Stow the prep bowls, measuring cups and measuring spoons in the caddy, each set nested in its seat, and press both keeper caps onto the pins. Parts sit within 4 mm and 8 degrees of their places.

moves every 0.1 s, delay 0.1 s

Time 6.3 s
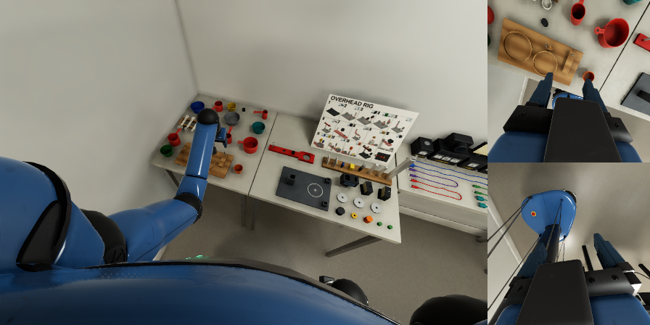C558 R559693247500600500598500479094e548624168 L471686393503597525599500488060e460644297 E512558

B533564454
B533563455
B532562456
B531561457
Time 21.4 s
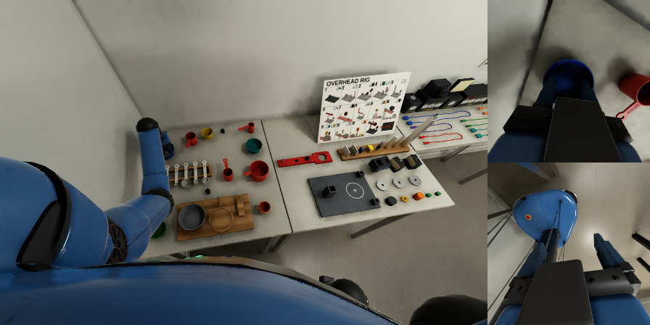C558 R559693247500600500598500479094e544624169 L404699392490597523591500541046e436642302 E512558

hold
hold
hold
hold
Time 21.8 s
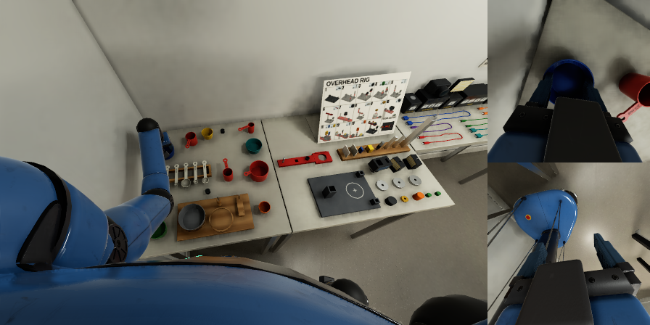C558 R559693247500600500598500479094e544624169 L404699392490597523591500541060e436642302 E512558

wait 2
L500496500
L500490499
L502480496
L505473489500499500500
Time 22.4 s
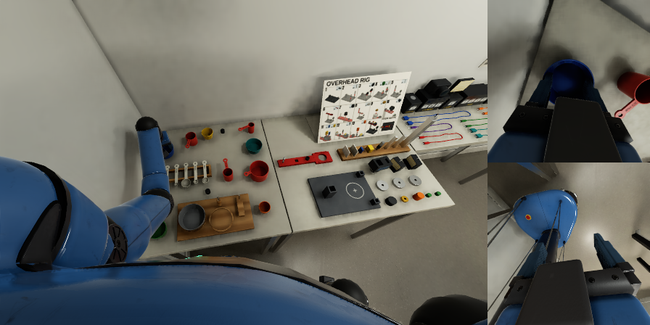C558 R559693246500600500598500479094e544624169 L405696391490597523591500541060e437642302 E512558

L513472477500498500500
L520475465500497500500
L524481457500496500500
L525487454500496500500
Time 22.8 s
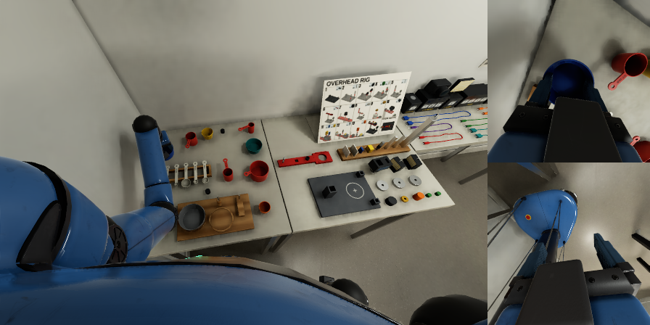C558 R559693246500600500598500479094e544624169 L411684379489597523590500544061e440647294 E512558

L525492453499495500500
L525496452499495500500
L526499452499496499500
L526500451500496499500
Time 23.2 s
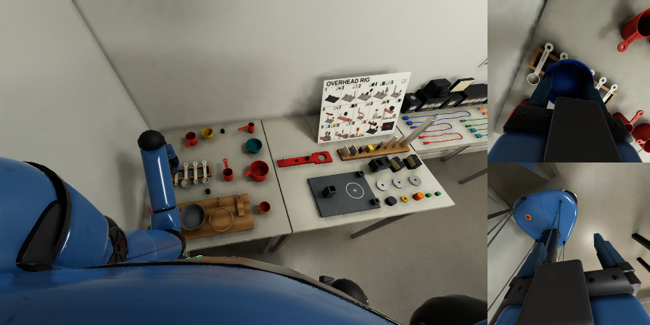C558 R559693247500600500598500479094e544624169 L423681358487597522586500550061e447653275 E512558

L527499451500496500500
L528499452499495500500
L528499453499495500500
L527499454500496500500
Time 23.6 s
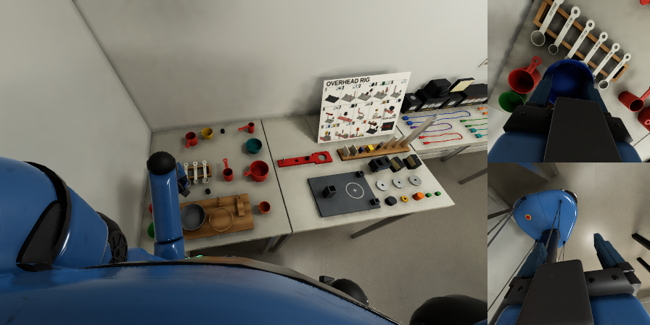C558 R559693247500600500598500479094e544624169 L435681337486597521583500556061e452655254 E512558

L526500454500496500500
L524501455499496500500
L521502460500496499500
L517503468500497499500
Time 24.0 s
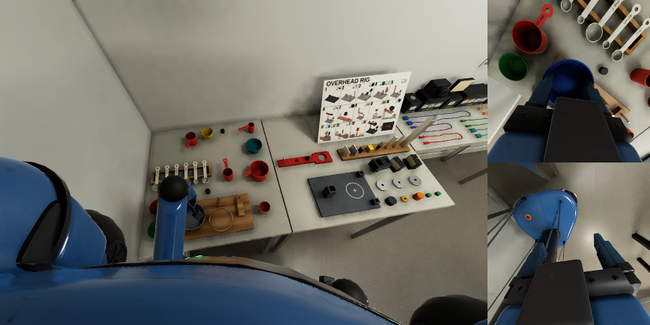C558 R559693247500600500598500479094e544624169 L446681317484597520579500561061e450651232 E512558

L512505479
L507506488499499500500
L503505495
hold
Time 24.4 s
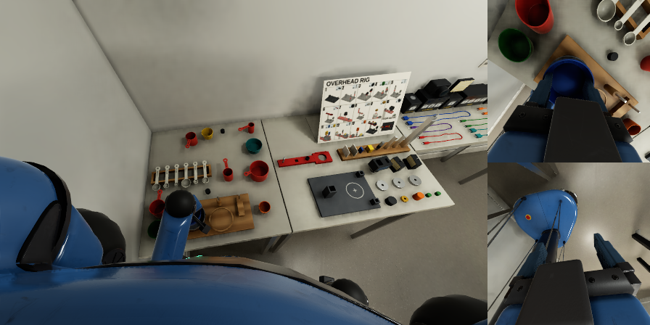C558 R559693247500600500598500479094e544624169 L451683309484597520578500563061e444647222 E512558

hold
L500499500
hold
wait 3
L500506501
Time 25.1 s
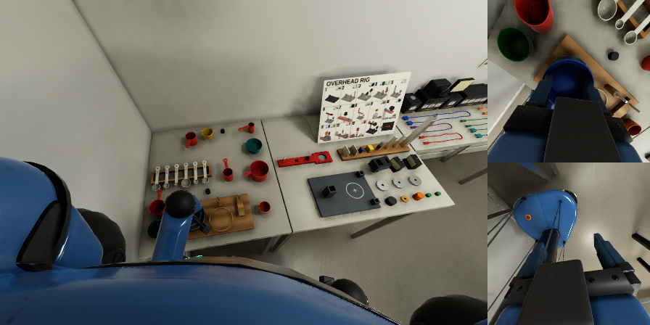C558 R559693247500600500598500479094e544624169 L451683309484597520578500563061e444647222 E512558

L500513501
L500519500500500501500
L500521500
L500516500
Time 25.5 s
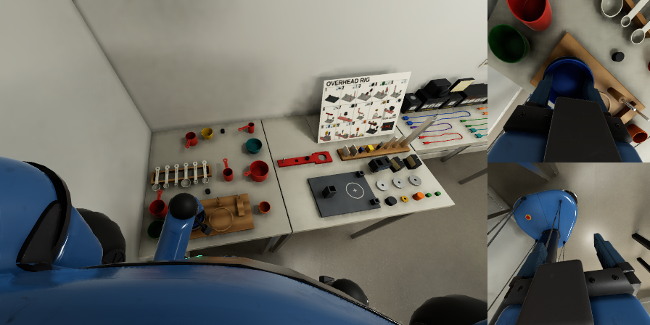C558 R559693247500600500598500479094e544624169 L451690309483597519577501563061e443647221 E512558

L499509500500500500490
L499504500500500500490
L500502500500500500490
L500500500500500500495
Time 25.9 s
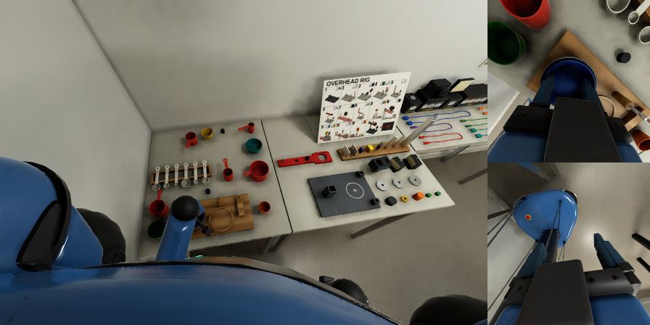C558 R559693247500600500598500479094e544624169 L450693309483597519578501563051e443646220 E512558

hold
L500500500
hold
hold
hold
